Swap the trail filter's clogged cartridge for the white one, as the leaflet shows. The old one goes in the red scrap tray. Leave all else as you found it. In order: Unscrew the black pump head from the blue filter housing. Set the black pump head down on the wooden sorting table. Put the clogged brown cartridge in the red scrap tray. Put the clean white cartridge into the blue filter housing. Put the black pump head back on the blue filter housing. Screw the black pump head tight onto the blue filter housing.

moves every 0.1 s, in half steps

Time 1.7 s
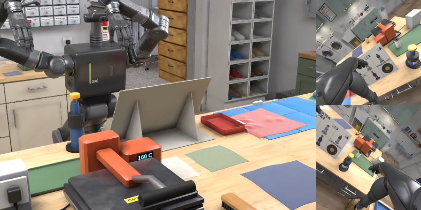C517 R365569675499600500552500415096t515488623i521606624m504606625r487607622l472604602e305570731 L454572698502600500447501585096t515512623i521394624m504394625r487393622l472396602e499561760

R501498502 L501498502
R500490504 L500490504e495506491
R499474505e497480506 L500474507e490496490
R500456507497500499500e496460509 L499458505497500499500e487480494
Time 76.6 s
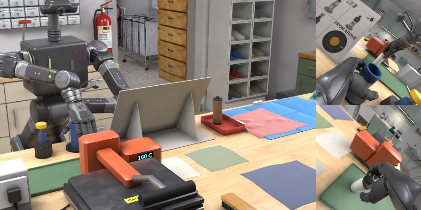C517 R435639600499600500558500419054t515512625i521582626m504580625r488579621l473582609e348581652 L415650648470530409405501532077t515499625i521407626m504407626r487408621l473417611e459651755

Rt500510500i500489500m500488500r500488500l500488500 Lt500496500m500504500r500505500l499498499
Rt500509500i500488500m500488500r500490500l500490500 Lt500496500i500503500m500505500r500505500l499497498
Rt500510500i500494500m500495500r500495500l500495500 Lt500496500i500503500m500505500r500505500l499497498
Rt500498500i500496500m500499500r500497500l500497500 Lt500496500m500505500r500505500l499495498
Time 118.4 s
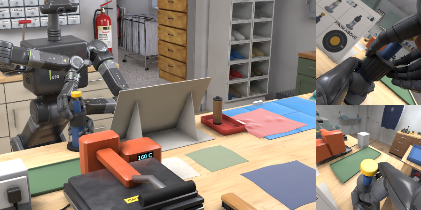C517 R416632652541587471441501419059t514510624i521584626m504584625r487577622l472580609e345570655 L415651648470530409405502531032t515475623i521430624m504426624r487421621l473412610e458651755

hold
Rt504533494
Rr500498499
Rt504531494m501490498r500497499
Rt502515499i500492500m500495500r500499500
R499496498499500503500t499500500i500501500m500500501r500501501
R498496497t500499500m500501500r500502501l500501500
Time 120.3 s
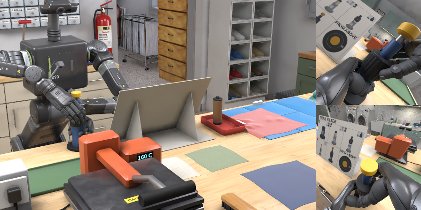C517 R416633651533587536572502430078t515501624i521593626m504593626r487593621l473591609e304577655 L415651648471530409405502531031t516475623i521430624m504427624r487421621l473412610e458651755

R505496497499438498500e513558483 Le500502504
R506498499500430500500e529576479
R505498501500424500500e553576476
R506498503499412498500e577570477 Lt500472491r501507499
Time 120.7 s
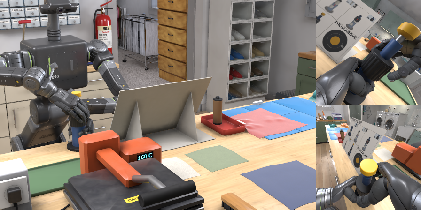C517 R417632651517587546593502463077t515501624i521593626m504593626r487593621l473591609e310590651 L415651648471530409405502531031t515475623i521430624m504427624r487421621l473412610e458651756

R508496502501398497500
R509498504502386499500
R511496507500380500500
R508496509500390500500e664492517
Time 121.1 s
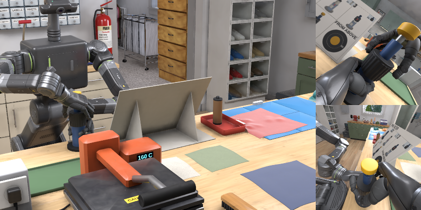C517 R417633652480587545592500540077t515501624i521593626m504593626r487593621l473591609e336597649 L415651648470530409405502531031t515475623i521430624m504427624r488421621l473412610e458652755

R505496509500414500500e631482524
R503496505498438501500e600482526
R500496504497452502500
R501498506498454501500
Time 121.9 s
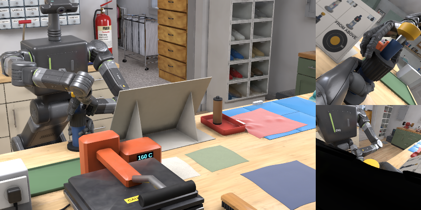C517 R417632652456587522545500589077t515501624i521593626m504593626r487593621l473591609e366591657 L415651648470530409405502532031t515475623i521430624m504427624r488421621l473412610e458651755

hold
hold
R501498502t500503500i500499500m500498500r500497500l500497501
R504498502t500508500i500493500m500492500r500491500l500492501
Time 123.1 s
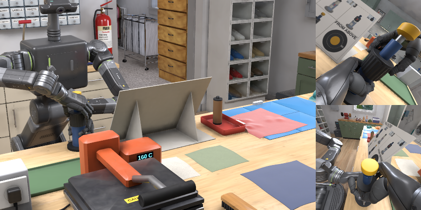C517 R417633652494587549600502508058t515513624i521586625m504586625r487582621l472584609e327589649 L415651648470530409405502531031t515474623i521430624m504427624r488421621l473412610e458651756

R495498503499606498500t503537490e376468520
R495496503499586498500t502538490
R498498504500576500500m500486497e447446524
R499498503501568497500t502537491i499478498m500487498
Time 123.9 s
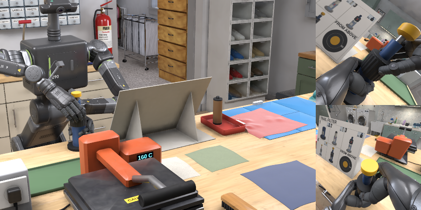C517 R416633652537587533565501424058t515511624i521585626m504584625r487578621l472580609e305573656 L415651648470530409405501532031t515474623i521430624m504427624r488421621l473412610e458651756

R500500504498566501500e514530488
R500500504498578501500
R502498503500590500500
R502498503499606498500
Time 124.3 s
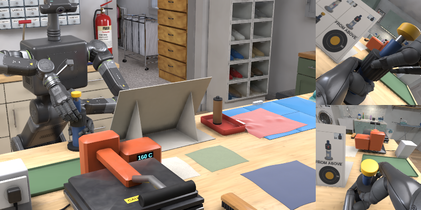C517 R416633652548587510516502401059t514511624i521584625m504584625r487578621l472580609e311575654 L415651648470530409405502532030t515474623i521430624m504427624r488421621l473412610e458651756

R503498505498616501500e652466492
R505498504497622502500t503532494m500490499e676464506
R505498504497610502500
R504498502497570502500t504533493 Lt500474492r500508498
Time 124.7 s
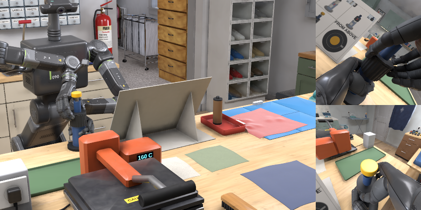C517 R416632652542587474446501416059t513510624i521584625m503584625r487578621l472580609e340570654 L415651648470529409405501532030t515474623i521430624m504427624r488422621l473412610e458651755

hold
hold
Rt505534493i500483498
R499498503500500500500
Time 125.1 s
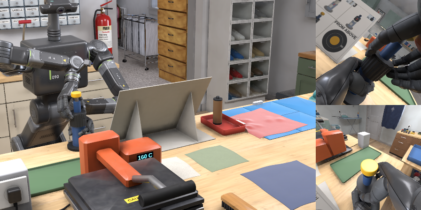C517 R416632652541587472441501419058t514511624i521584625m503584626r487578621l472580609e345570655 L415651648470530409405502532030t515474623i521430624m504427624r488422620l473412610e458651755

hold
R500498500
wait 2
Rt503518498i500491499m500495499
R501498497499500503500t499500500i500499500m500499500
Rt500499500i500501500m500501500r500501500l500501500
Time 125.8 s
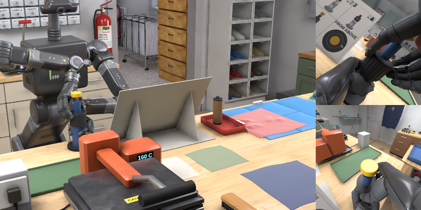C517 R416633652541587472442501419060t513509624i521584625m503584625r487578621l472580609e345570655 L415651648470529409405502532030t515474623i521431624m504427624r488422620l473412610e458651755

R501500497499490503500t500499500i500502500m500502500r500502500l500502500
R500500496499452503500t501500500i500503500m500503500r500503500l500503500 Lt501473491i500514497
R497500495501410502500t501499500i500503500m500503500r500504500l500504500e376508488
R494498494500386500500t501492500i500508500m501508500r500512500l501508500
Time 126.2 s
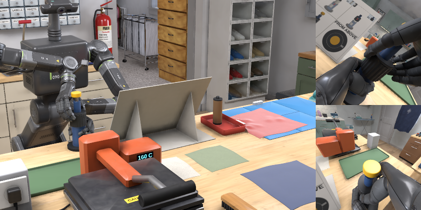C517 R417633652547587485468501405066t514506624i521587625m503587625r487581621l472583609e333571653 L415651648470529409405501532030t515475623i522431624m504427624r488422620l473412610e458651755

R493498495500382500500t501490500r500512500l501508499
R497498495498394501500t501493500i500504500m501504500e371534512
R500498496498410501500t501499500r500504500l500504498e413510517
R503496498499420498500 L500504504
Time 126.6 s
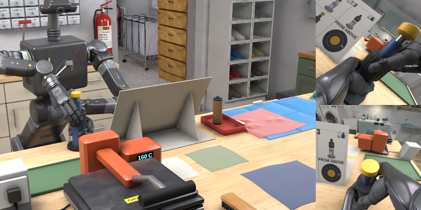C517 R416633652546587516531501405081t515498624i521593625m504593625r487592621l473589609e308576654 L415651648470530409405502532030t515474623i522431624m504427624r488422620l473412610e458651756

R503496498501430497500t500503500
R504494495501436497500
R504494495500442500500t500501500
R505496497500444500500e509540488
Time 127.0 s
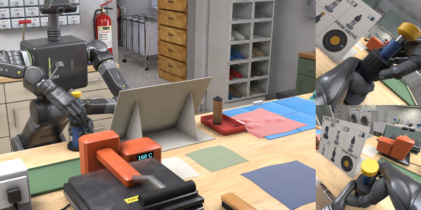C517 R417633652532587537574501433077t515501624i521593625m504593626r487593622l473590609e305577655 L415651648470530409405501532030t515474623i522431624m504428624r488422620l473412610e458652756

R506496499500438500500e517566481 Le498504501
R504498500499430498500e535578477
R505496501499424498500e550576478
R506498503499412498500
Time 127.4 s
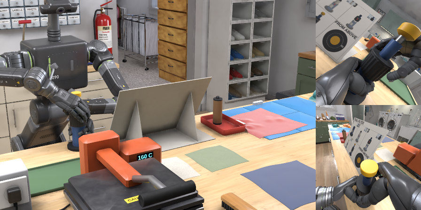C517 R417633652516587546594501466077t515501624i521593625m504593626r487593622l473590609e311591651 L415651648470530409405501532030t515474623i522431624m504428624r488422620l473412610e458652756

R508498502500396500500
R512496505502384499500
R511496507502378499500
R508498509500392500500
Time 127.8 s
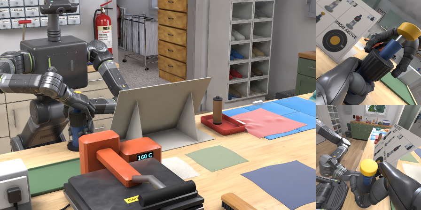C517 R417633652478587545590500544077t515501624i521593625m504593626r487593622l473591609e338597649 L415651648470529409405501532030t515474623i522431624m504428624r488422620l473412610e458652756

R505496509498416501500e629484528
R501498506498438501500e595480529
R500496504498446501500
R501500506498450501500e576480533
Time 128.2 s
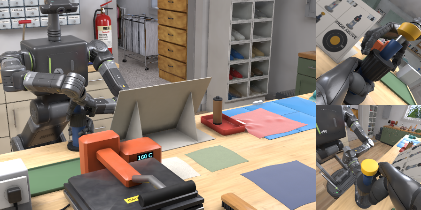C517 R417633653460587530559499581077t515501624i521593625m504593626r487593622l473591609e359595654 L415651648470529409405501532030t515474623i522431624m504428624r488422620l473412610e458652756

R503498505498464501500
hold
R498498501498496501500
hold
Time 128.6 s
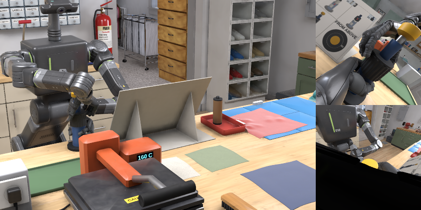C517 R417633653456587522545500589077t515501624i521593625m504593626r487593622l473591609e366593657 L415651648470529409405501532030t515474623i522431624m504428624r488422620l473412610e458652756

hold
R503498505t500505500i500495500m500496500r500495500l499496501
R504500507500502500500t500511500i500490500m500490500r500490500l499490501e501494502
R502498508500504500500t500512500i500488500m500488500r500488500l499491500
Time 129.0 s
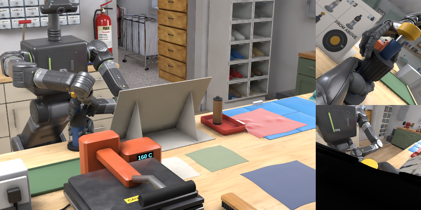C517 R417633653456587522545500589073t515503624i521591625m504591626r487591622l473587610e366592658 L415651648470529409405501532030t515474623i522431624m504428624r488422620l473412610e458652756

R499496503500514500500t500507500i500494500m500492500r500493500l500497499
R498496501500546500500t501510500m500501499r500498500l500504499
R496498498498580501500t502525498i500491500m500498499
R492498498499602498500t503539492i499483498m500494498e342496457
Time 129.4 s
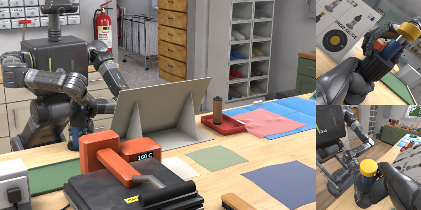C517 R418633653463587533568501573061t515509624i521584625m504585625r487582622l473584609e354592653 L415651648470529409405501532029t515474623i522431624m504428624r488422620l473412610e458652756

R492496498499608498500t503538492i499482498m500492499
R494496501499610498500t504540490i499477497m500488498r500498500l500498500
R497496502499608498500t504538490m500486498r500496500l500496500e352482504
R498496504501602497500
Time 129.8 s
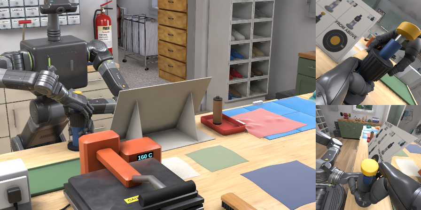C517 R417633653494587548600502509059t514511625i522584625m504585625r487581622l473582609e323589649 L415651648470530409405501532029t515474623i522431624m504428624r488422620l473412610e458652756

R498498504501596497500e399462521
R498498504502582499500
R499496505500568500500t504537492i499479497m501489499e459444521
R500498504500558500500t504534492i499480497
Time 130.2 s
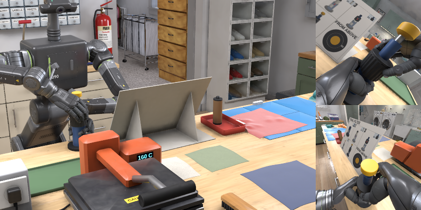C517 R417633653522587544589501454058t514511624i521584626m504584625r487579622l473581609e307581653 L415651648470530409405501532028t515473623i522431624m504428624r488422620l473412610e458651756

R500498504500554500500t504533493i499481497m501490498
R500498504500554500500t504531494i499482498e494472510
R500498504498554501500t504530495i499483498m500491499e497498502
R502498503498556501500t504529495e503522494
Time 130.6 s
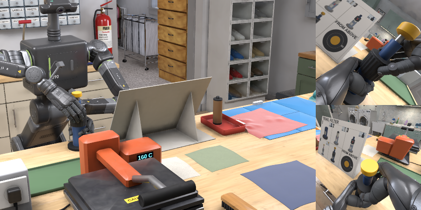C517 R417633653536587534566501425059t514511624i521584625m504584625r487579622l473581609e305575656 L415651648470530409405501532028t515473623i522431624m504428624r488422620l473412610e458652756

R502498503498558501500t504528495i499484498e514532488 Lt502475492i498513497m501508497r499508499
R502496503497550499500
R504496502497540499500t505531494i499482498
R503496501498532501500t505533493i499480497m501489498
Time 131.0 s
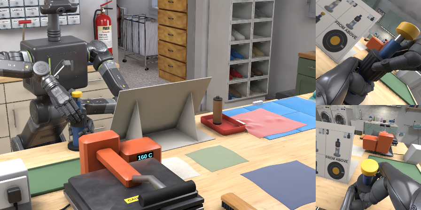C517 R417633653546587519538500408059t514511624i521584625m503584625r487579622l473581609e307579654 L415651648470530409405502532028t515473623i521431624m505429623r487423620l473412610e458652756

R503496501500530500500t505534493
R503496501500530500500
R503496501498530501500
R503496501499530503500 Lt502472491i499516497m500510498
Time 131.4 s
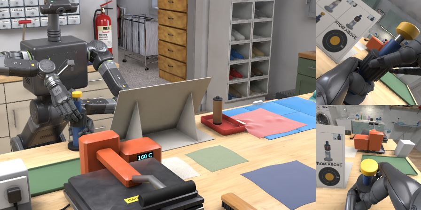C517 R417633653549587510519501402059t515511624i521584625m504584625r487579622l473581609e313579653 L415651648470530409405502532028t515473623i521431624m505429623r487423620l473413610e458652756

R504496502498530501500
R504496502498530501500
R502496503498530501500
R503496501498530501500
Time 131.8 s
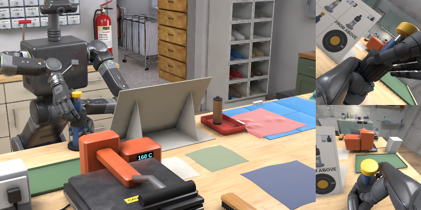C517 R417633653550587500500501400059t515511624i521584625m504584625r487579622l473581609e320577652 L415651648470530409405502532028t515474623i521432625m505430624r487423620l473413610e458652756

R504496502498530501500e545488498
R504496502499530503500
R504496502499530503500
R503496501500530500500
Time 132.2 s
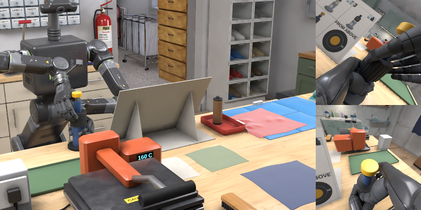C517 R417633653549587492483501401059t514511624i521584625m504584625r487579622l473581609e328575652 L415651648470530409405502532028t515474623i521432625m505430624r487423620l473413610e458651756

R503496501498530501500e546488504
R503496501498532501500t506533494i499481498
R503496501498532501500
R503498501498532501500
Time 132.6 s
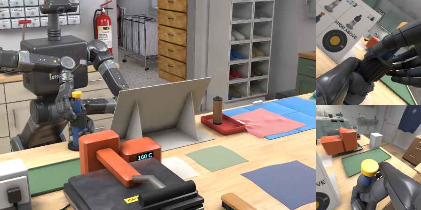C517 R417633653547587483464501407059t513511624i521584625m504584625r487579622l473581609e336574652 L415651648470530409405502532028t515474623i521432625m505430624r487423620l473413610e458651756

R503498501499530503500e550488511
R503498501499526503500t508534493
R503498501498520501500
R502498499498514501500
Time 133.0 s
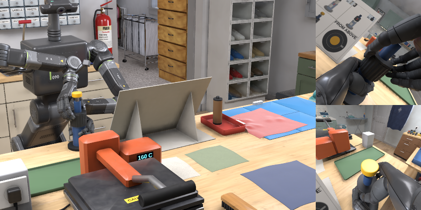C517 R417633653543587475448501415059t513511624i522584625m504584625r487579622l473581609e343572654 L415651648470530409405502532028t515474623i521432625m505430624r487423620l473413610e458652756

R502498499498512501500
R502498499499512503500
R502498499499514503500t509535492i498481497
hold
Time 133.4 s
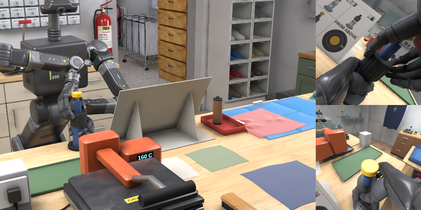C517 R417633653541587473444501417059t512511624i522584626m504585625r487579622l473581609e345573654 L415651648469530409405501532027t515473623i521432625m505430624r487423620l473413610e458652756

Rt511535493r500495499
R499498503500500500500 L499498503500500500500
hold
Rt512534492i498480497r501498500
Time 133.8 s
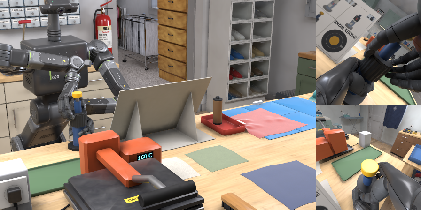C517 R417633653542587473443502418059t513511624i522584625m504585625r487577621l473581609e345573654 L415651648469530410406502533027t514473623i521432625m505430624r487423620l473413610e459651756

hold
Lt504472491m500508496r501508498
Rt506523497i498487499m500493499r500499500 L499498503t503482495i500511498m500505498r501505499
Rt501505500i499497500m500498500r499500500 Lt500496500i500503500m500501500r500501500l500499500
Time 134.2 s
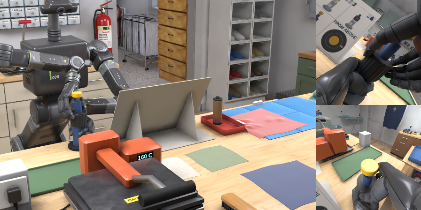C517 R417633653541587473443501418059t515511624i522584625m504584625r487577621l473581609e345573654 L415651648469530410406502533026t514473623i521432625m505431624r488424620l473413610e459651756

R500496500t499499500i500501500m500501500r500501500l500501500 L498494504t500501500i500499500m500499500r499499500
Rt499499500i500501500m500502500r500502500l500502500 Lt500501500i499499500m500498500r499498500l500498500
Rt500499500i500502500m500503500r500503500l500503500 L498492504t500501500i500499500m500498500r500498500l500498499
Rt501499500i500503500m500503500r500503500l500503500 L499490503t500502500i500499500m500497500r500497500l500498499
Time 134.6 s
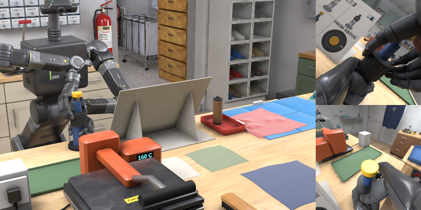C517 R417633653541587473442501418064t513507624i522585626m504586625r487579621l473582609e345573654 L415651648469530410406501533032t514476623i521429625m505428624r487421620l473412610e458651756

R499494503500498500500t501493500i500507500m500506500r500510500l501506500 L500488507t500508501i500493500m500493501r500493500l500493497
R496486505500492500500t502488500i500511500m500511500r500516500l500510498 L504488519t501516501i500485500m500487501r500488501l500489496
R488470507498482501500t501485500i500514500m500515500r500518500l500512496 L511486535t501520501i500477499m500483501r501487501l499484493
R477442508498468501500t501490500i499508500m500511500r501512500l499512495 L520480560t501518500i500478499m500484500r501486501l499489495e535500537
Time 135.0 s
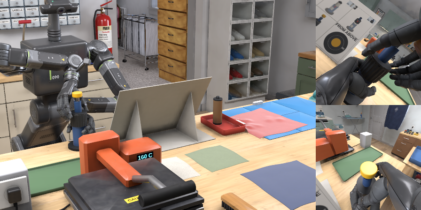C517 R416631653542587475447501415087t515496624i522598626m504598626r487594622l473593608e342572654 L416649651469530410405501533060t515490624i521414625m505416625r487410621l473403606e460652758

R472414511498462501500t500497500i499503500m500504500r501507500 L523472581t500511500i500490500l499492496e544498549
R473392513498470501500 L518464596t500506500i500499501r500497500e544498553
R477380513500484500500r500502500 L509458601r500502500e536502551
R483376510500494500500 L504454599i500502500m499499500r500503500l500501500e529500543
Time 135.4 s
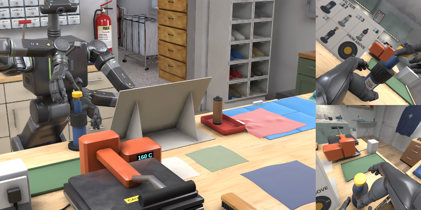C517 R411615655546587482464500407094t515492624i521601626m504602626r488601622l472601604e327564656 L419644666469530410405501532081t515501624i521404625m505406625r488402622l472396602e468652767

R483378507 L500452597i500501500e524498537
R483386507 L498452593l500502501e518498531
R483400507 L496456585l500502501e513500523
R490428506 L497466564l500501501e508500514
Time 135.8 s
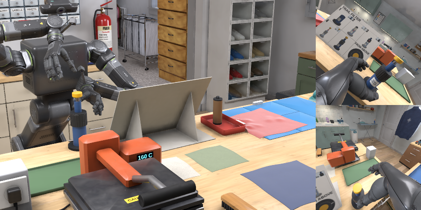C517 R408589656546587483465500406094t515492624i521601626m504602626r488602622l472601604e322556660 L419634686469530410405501532081t515501624i521405625m504405625r488404622l472398603e472651774

R495454503 L498478540l500502502e505500509
R499478503 L499488519l500502502
Ll500505503
hold
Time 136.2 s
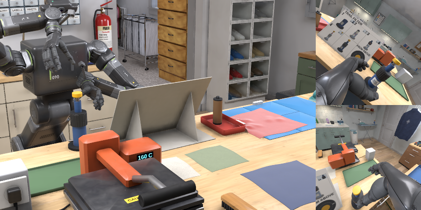C517 R407583657546587483465500406094t515492624i521601626m504602626r488602622l472601604e321554662 L419631691469530410405501532081t515501624i521405625m504405625r488404622l472401605e472651775

hold
hold
hold
L502500503l500499500
R498498501
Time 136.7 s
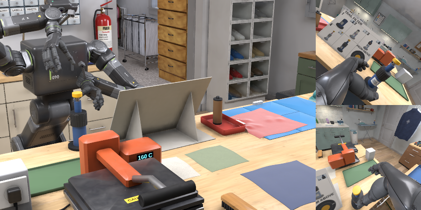C517 R407584657546587483465500406094t515492624i521601626m504602626r488602622l472601604e321554662 L419631691469530410405501532081t515501624i521405625m504405625r488404622l472405607e472651775

L502500503
hold
hold
hold
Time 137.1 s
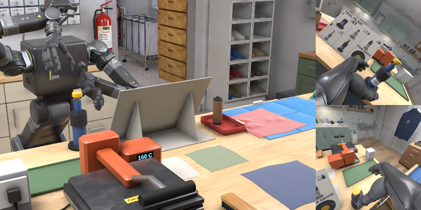C517 R407583656546587483465500406094t515492624i521601626m504602626r488602622l472601604e321554662 L419631692469530410405501532081t515501624i521405625m504405625r488404622l472404607e473651775

hold
hold
hold
hold
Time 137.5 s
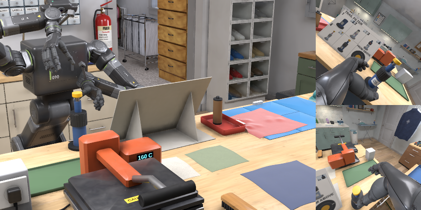C517 R407583656546587483465500406094t515492624i521601626m504602626r488602622l472601604e321554662 L419631692469530410405501532081t515501624i521405625m504405625r488404622l472404607e473651775

done
